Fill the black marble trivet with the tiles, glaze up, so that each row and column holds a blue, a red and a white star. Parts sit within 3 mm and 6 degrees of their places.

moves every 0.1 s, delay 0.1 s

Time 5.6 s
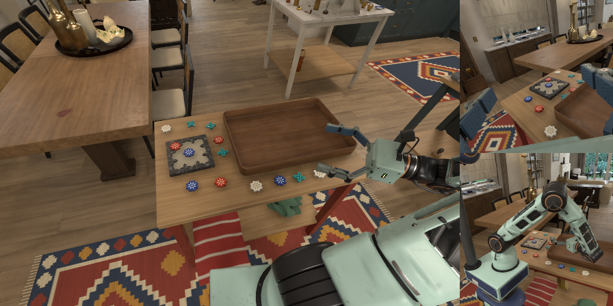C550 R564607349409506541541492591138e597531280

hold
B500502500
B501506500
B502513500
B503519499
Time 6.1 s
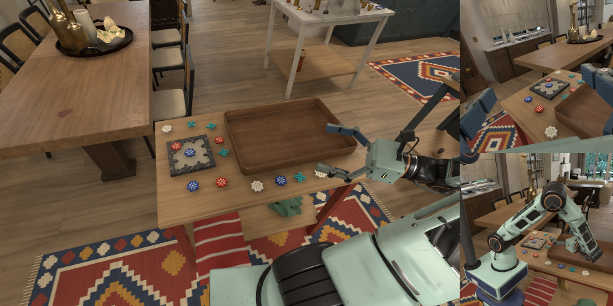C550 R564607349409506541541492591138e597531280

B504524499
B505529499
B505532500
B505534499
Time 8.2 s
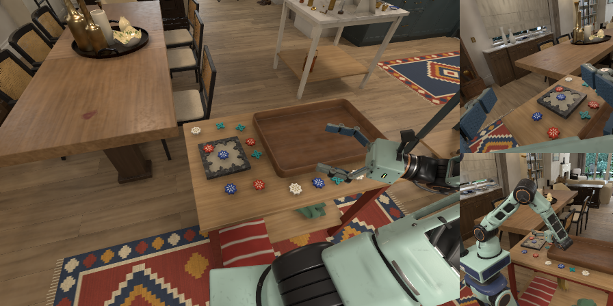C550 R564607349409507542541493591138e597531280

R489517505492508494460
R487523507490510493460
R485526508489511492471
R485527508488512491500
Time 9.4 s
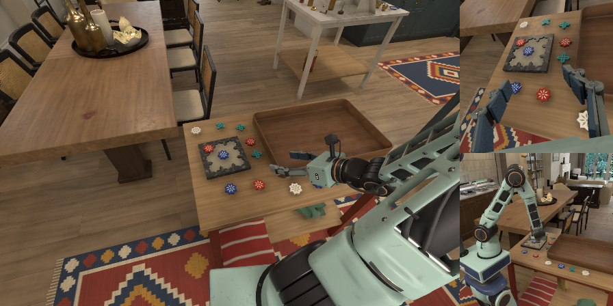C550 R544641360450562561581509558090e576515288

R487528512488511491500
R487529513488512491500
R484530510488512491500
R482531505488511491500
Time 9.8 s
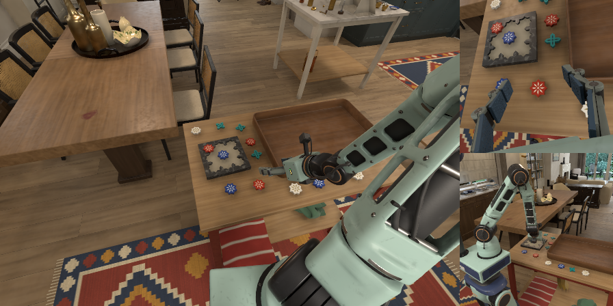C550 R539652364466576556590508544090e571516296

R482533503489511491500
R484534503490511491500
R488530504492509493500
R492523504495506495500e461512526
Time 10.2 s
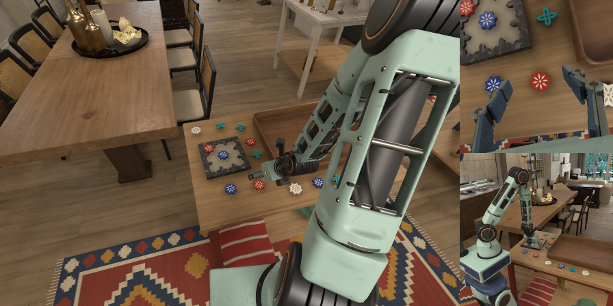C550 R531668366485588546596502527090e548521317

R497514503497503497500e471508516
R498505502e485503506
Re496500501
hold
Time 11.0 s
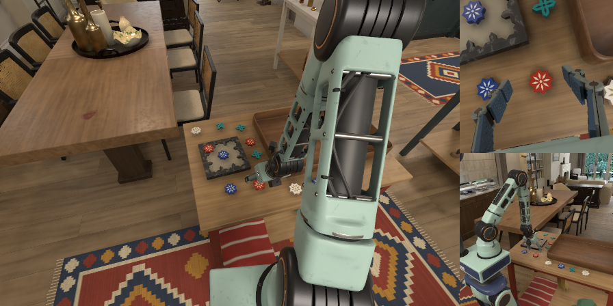C550 R530675367489589543597501524090e539526325

R501521501e487518518
R501514500e491513513
R501506500
hold
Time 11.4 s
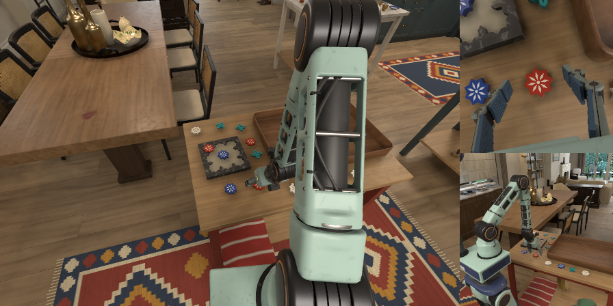C550 R530681367489590543597501524090e536531330

hold
R500502500499500500477
R499504500e495503503
R499504500e492504504
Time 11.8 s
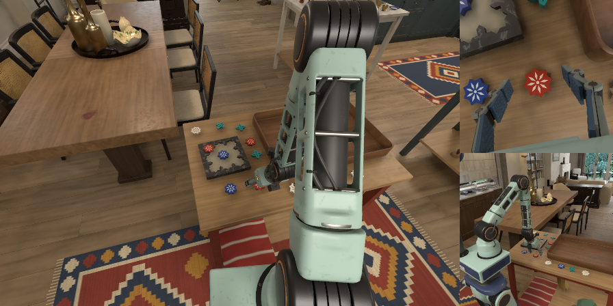C550 R530682367489590542597501524079e535532331

Re492502502
hold
hold
hold
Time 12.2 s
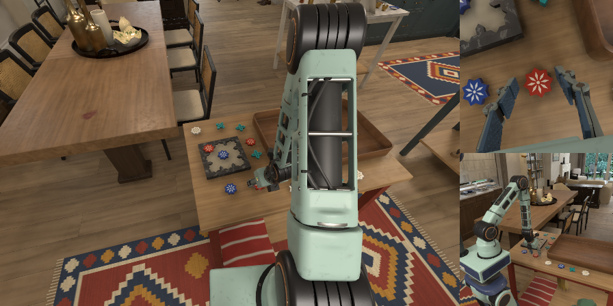C550 R530683367489590542597501524067e534533331

R500500500500501500480
hold
R500500500500500500500
hold
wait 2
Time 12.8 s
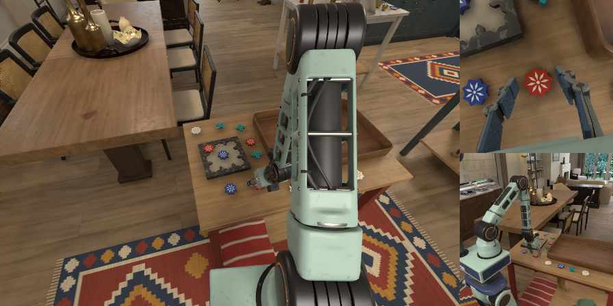C550 R530683367489590542597501523064e533533331

hold
hold
hold
hold
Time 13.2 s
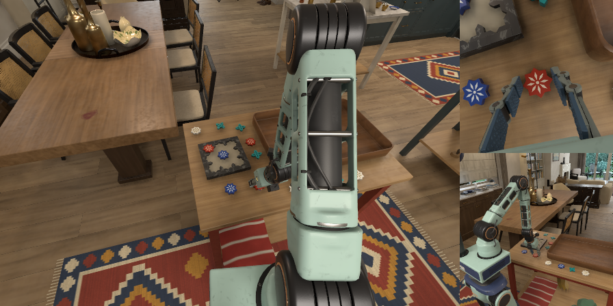C550 R530683367489590542597501523053e533533331

R501496500500500500490
R501487500e495488490
R495477504e486481482
R485471511500499500500e478477477
R475475519e475482480
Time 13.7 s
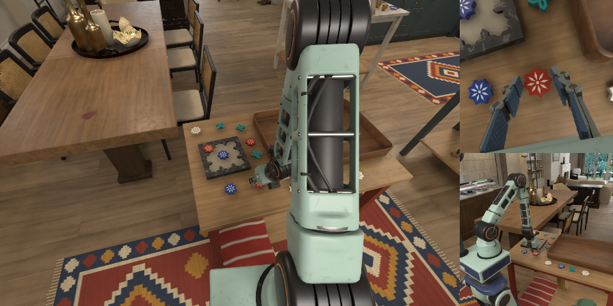C550 R528676369488590542597502524053e528525325

R466484526500499499500e472493489
R460494530500498499500e470502498
R459499531501498500500e473508503
R460502530501498500500e478511506
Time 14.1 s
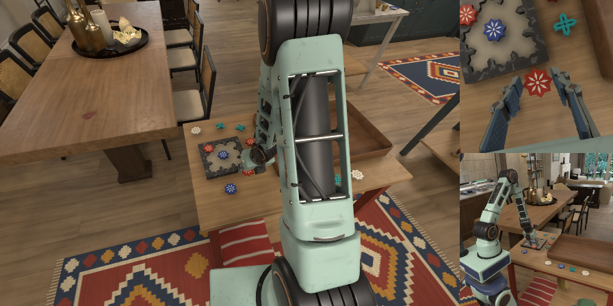C550 R513670380488590541597501526053e517525322

R462504528501498500500e479513507
R469507523e482514508
R479510516e486513508
R489508509e491510506
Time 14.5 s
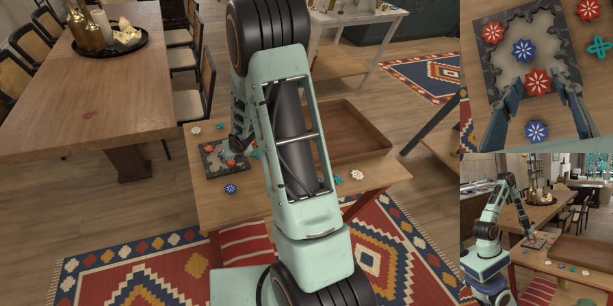C550 R498672391487590542596501528053e510530326

R496503503e496504502
Re499501500
R500500499500499500500
hold
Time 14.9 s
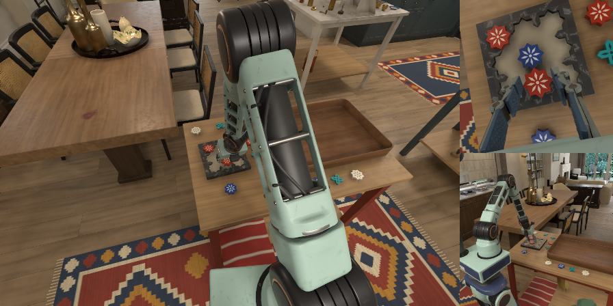C550 R496674392487590542596501528053e509531326

hold
R499503499500501500500e492503500
R497506499e485506500
R497507499
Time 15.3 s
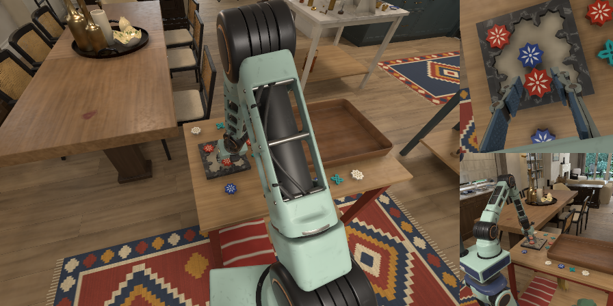C550 R496675392487590542596501528053e506533327

R499507499
R500506500
R500506500
R500504500
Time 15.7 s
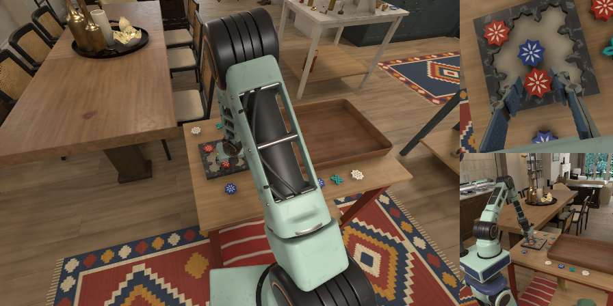C550 R495678392487590542596501528053e503535327

R501502500500500500515
R500501500500500500509
hold
R500500500
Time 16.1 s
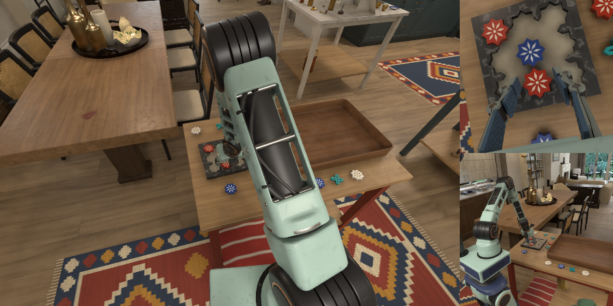C550 R495679392487590542596501528062e503536328

R500498500
R500491499
R501484496500499500528
R504482482500495500500
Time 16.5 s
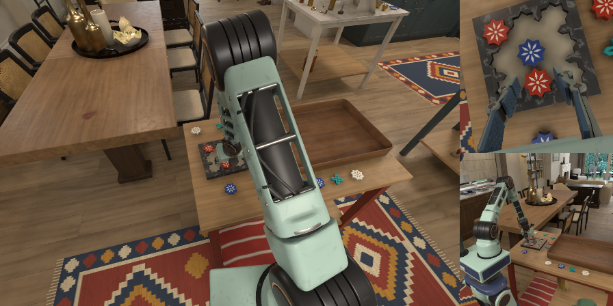C550 R495677391487590542596501528062e504534327

R506484467500491501500
R507492456500489501500
R507502454499489500500
R507515458499490500500
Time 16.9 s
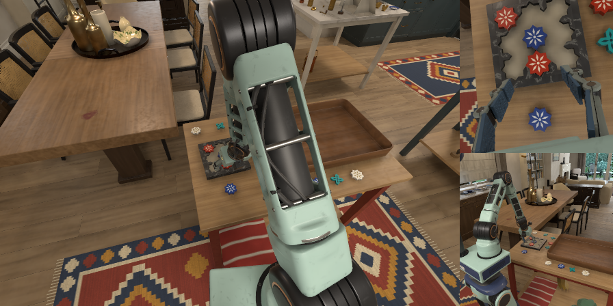C550 R498671377481590540591501540090e505526320

R506523465500492500500
R504523477499495500500
R502518488
R501510496
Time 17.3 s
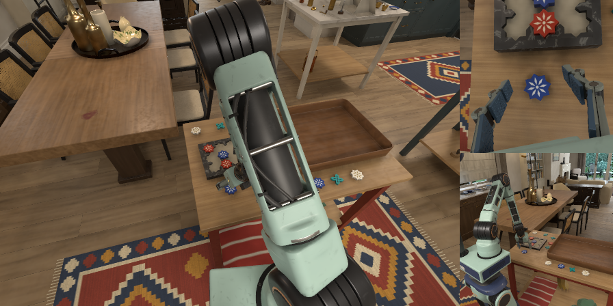C550 R500680364477590538587501549090e499533324

R500503499500500500500
R500500500
hold
R500501500500500500477
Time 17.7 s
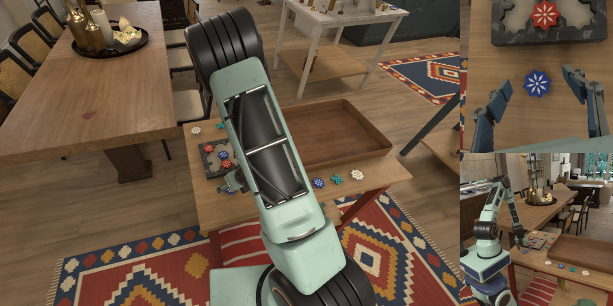C550 R500681363477590538587501549090e498534324

R499503499501501500500
R498504498501501499500
R499503498
R500502499
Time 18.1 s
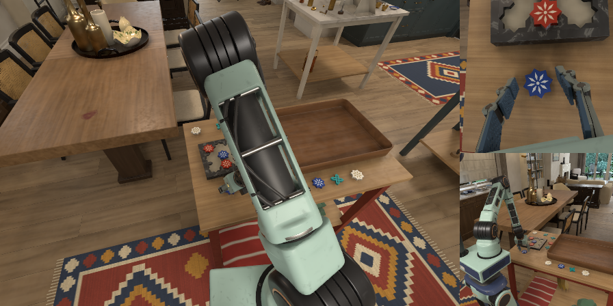C550 R500683363478590539587500549067e496535324

R500501500501500500500
hold
hold
R501500500500500500480
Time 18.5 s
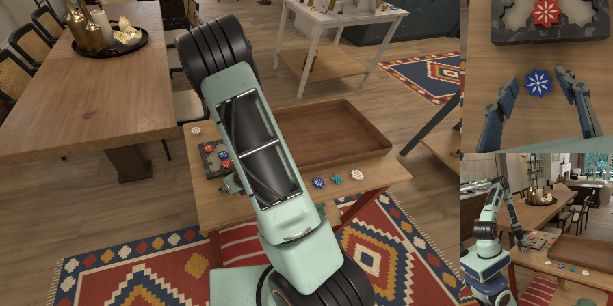C550 R500683363478589540587500549067e495536324

hold
hold
hold
hold
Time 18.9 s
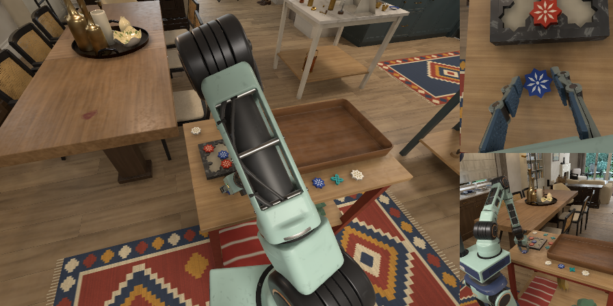C550 R500683363478589540587500549053e495536324

hold
R499498500500500500490
R499491500
R499482501500498500500
R494476509499493500500
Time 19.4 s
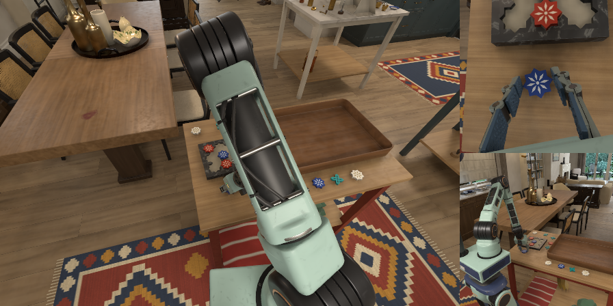C550 R500680362478589539587500549053e497532321

R488475518499488500500
R484482525500484501500
R482492527500482501500
R481498528500482501500
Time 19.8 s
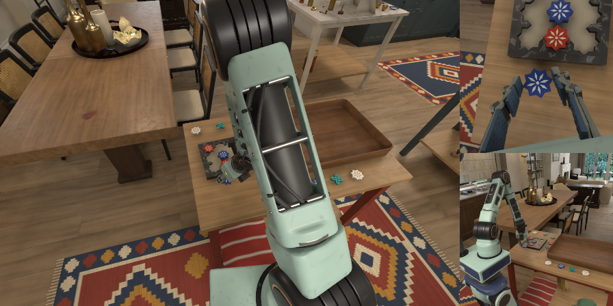C550 R494672370471589534576500565053e509526321

R481500528500482501500
R481502528500482501500
R482504527501484501500
R485508521501488500500
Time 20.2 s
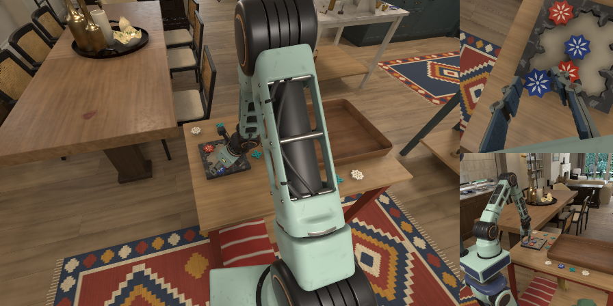C550 R486672383462589524556501583053e514532328

R490509514500493500500
R495506508500497500500
hold
hold
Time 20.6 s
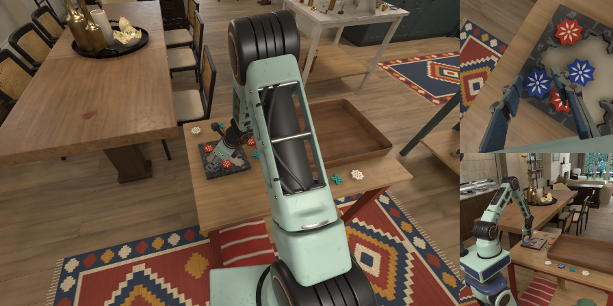C550 R482675388460589521548501588053e512536331

hold
R500502499
R499504498
R499506498501500500500
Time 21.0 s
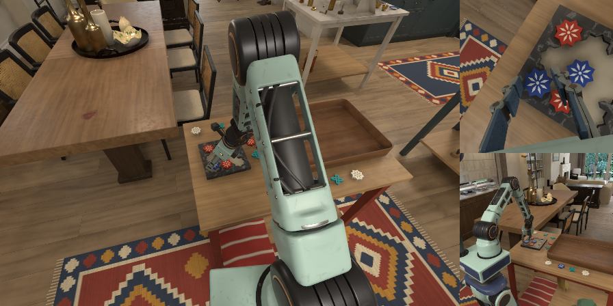C550 R482675388460589521548501587053e512536332

R500506499
R501506500
R501505500
R500504500
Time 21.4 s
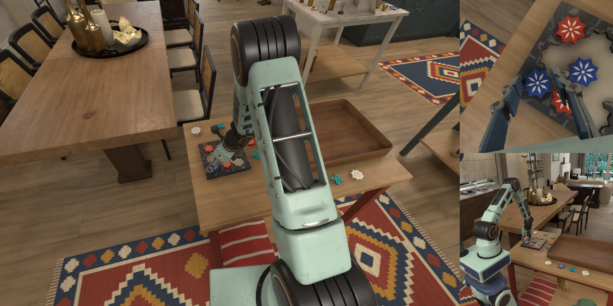C550 R482678387460589522548500588053e513537333

R500502500500500500514
R500501500500499500509
hold
hold
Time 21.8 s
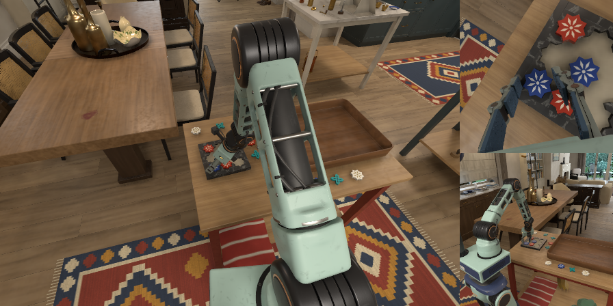C550 R482679387460589522548500588062e513538333

R499498500
R499490501500501500500
R498482504500503500528
R493479518501507501500
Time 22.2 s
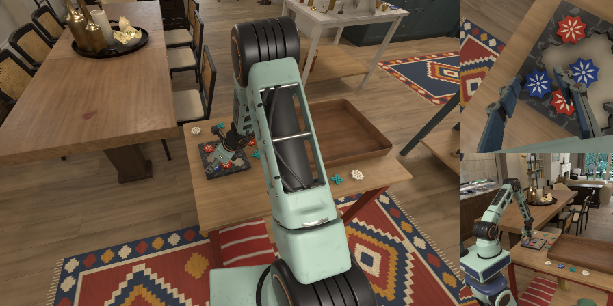C550 R482676388460589522549500587062e513536331

R487481534501512501500
R481488544501514501500
R479495548502515501500
R479499550502516501500
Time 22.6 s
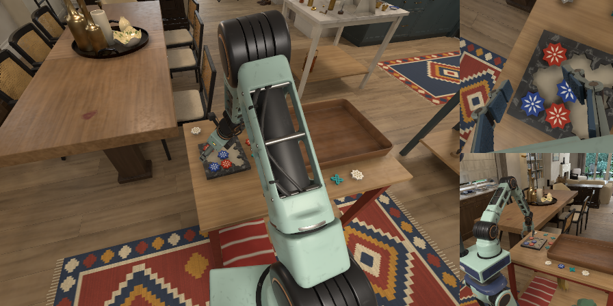C550 R475669402463588530563500578090e505538331

R479499551502516501500
R479500550502516501500
R480500550503516501500
R480502550503516501500
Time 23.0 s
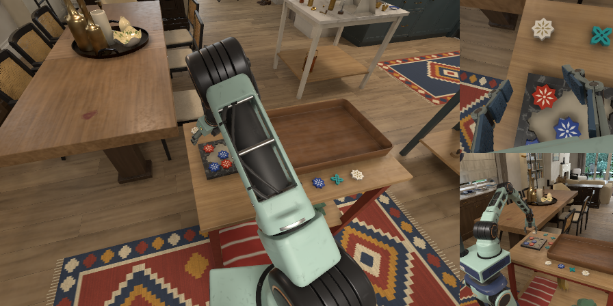C550 R467669421469587537578501563090e494548332

R479506549503515501500
R480515545503514501500
R484523537503512501500
R489525524503508501500
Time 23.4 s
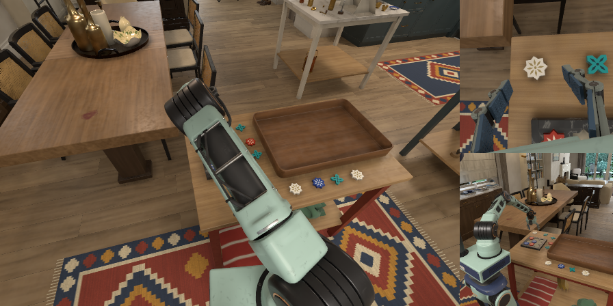C550 R458674444478586546591500542090e482575335

R494521513
R499512505
hold
hold
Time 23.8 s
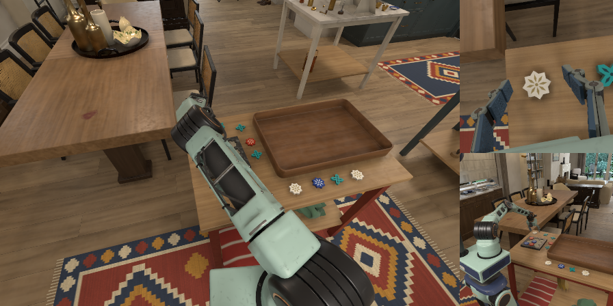C550 R456681448480586548593500538090e482583337

hold
R498504498500501500477
R497507497
R497506497
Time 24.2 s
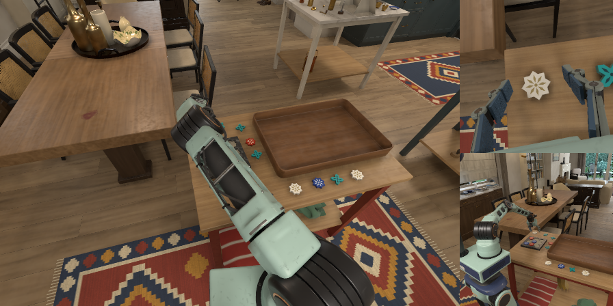C550 R455682448480585549593500537084e481584336

hold
hold
R501501500500500501480
hold
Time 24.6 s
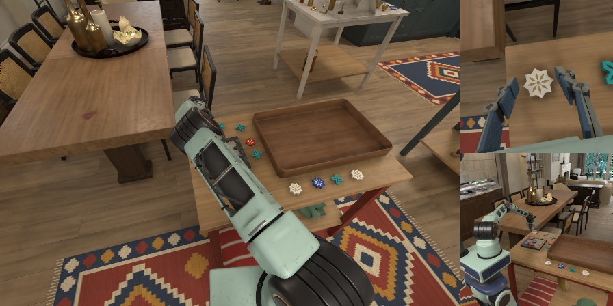C550 R455683448481585549593500537067e481584336

hold
hold
hold
hold
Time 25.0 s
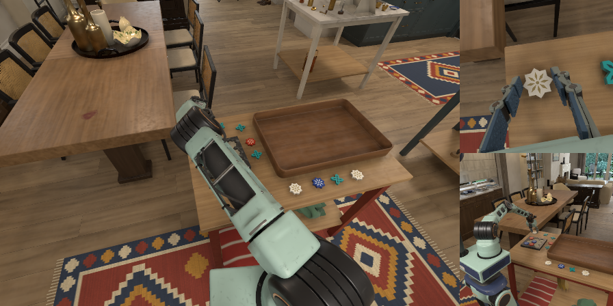C550 R455683448480585549593501537053e482584336

R500498500500500499490
R500490500
R501480498500499500500
R507473488500494500500
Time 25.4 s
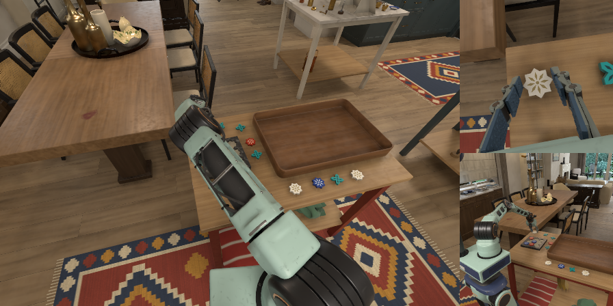C550 R455679447480585549593500538053e481580336

R513472476499488500500e510448494
R518480465499485500500
R520492459499483500500
R521499456498481500500
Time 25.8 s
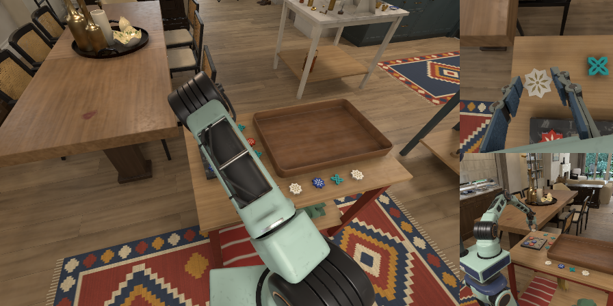C550 R462670434471584545583500556053e490557334

R522500455498481500500
R521501454499481501500e537472501
R521502455499481501500e533479500
R521505457499481500500
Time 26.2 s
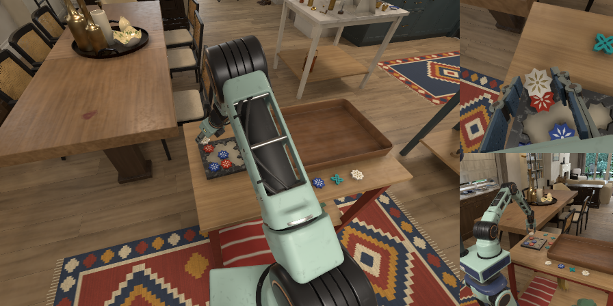C550 R470670417461584537567499574053e503546335

R521507459499483500500
R516510468499487500500
R509511481499492500500
R504509491
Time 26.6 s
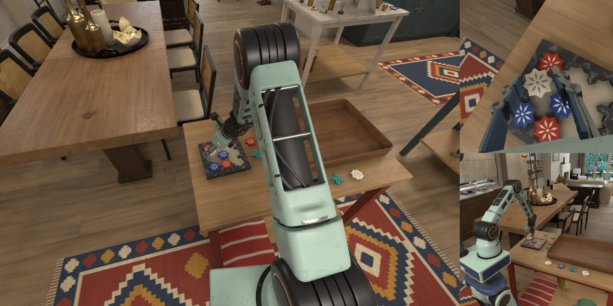C550 R478673402454584527550499587053e514540335

hold
hold
hold
R500503500499500501500
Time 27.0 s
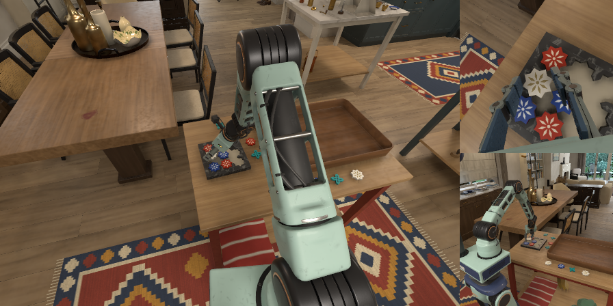C550 R478674401454585526548500588053e515541336

R500505500
R501506501500500501500
R500506500
R500506500
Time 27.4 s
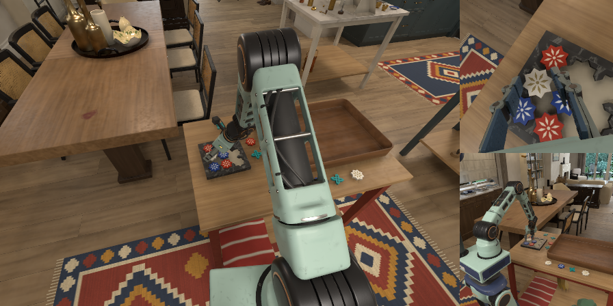C550 R478677401452584525548501588053e516543337

R500505500
R501503500
R501502500500500500514
R500501500500500500509
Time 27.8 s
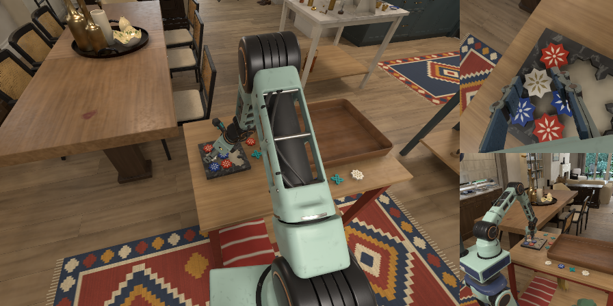C550 R479678401452584525548501588053e516544338

hold
hold
R500498500
R500491500
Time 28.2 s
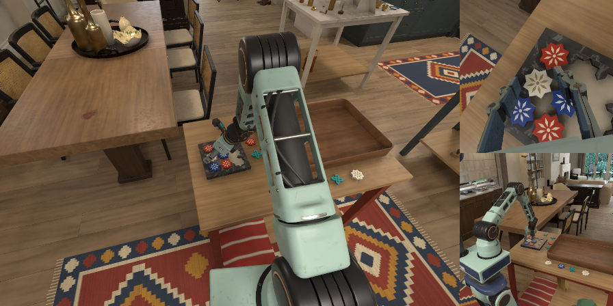C550 R478678401452584525548501588062e516544338

R503483498500502500528
R516478493499505499500
R531479487499507499500
R541486483499509499500
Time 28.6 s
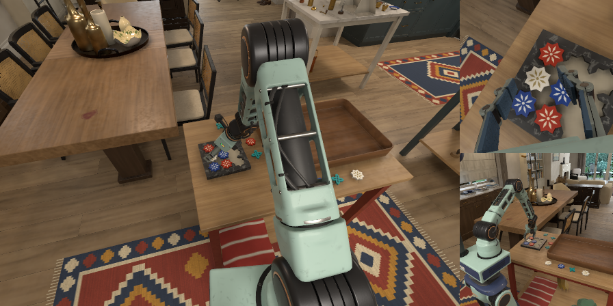C550 R485670398455585528554501584087e519536333

R545494480498510499500e518484490
R547499479498509499500e517488492
R547501479499509499500e518490493
R547501479499510499500e518491493
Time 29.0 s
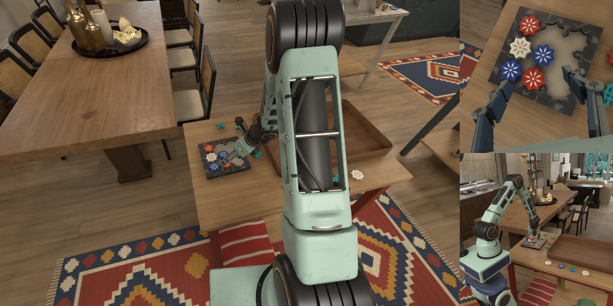C550 R506669389461586533566501576090e527530329

R547500479498510499500e517492493
R547500479498509499500
R546500480498509499500
R547501479498509499500
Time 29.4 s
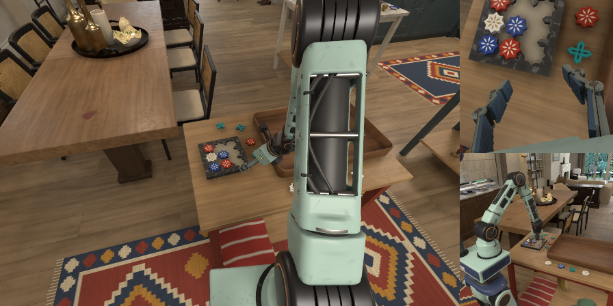C550 R524668382466587536575501566090e533527326

R547501479498510499500
R547500479498510499500
R547501480499509498500
R546504480499509498500
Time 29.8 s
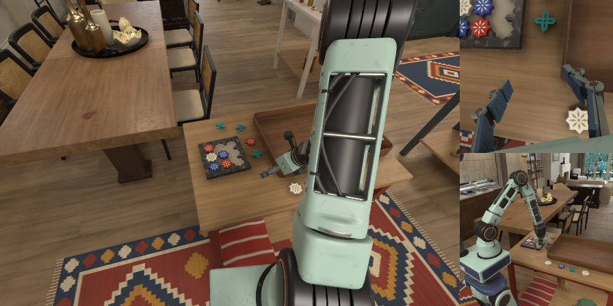C550 R547669372474588539585501553090e543525323

R545509480498510499500
R540518482498509499500
R533526486499507499500
R520526491499504499500
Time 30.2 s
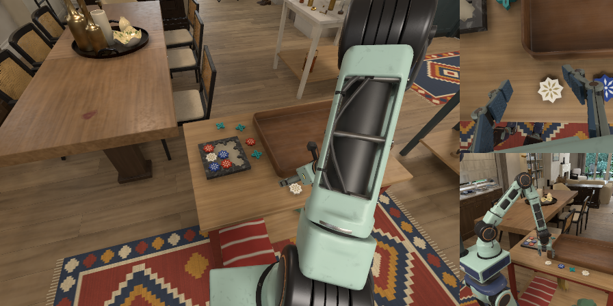C550 R564676364480589541591501542090e552531327

R509520495499502499500
R503510499500501499500
R501503500
hold
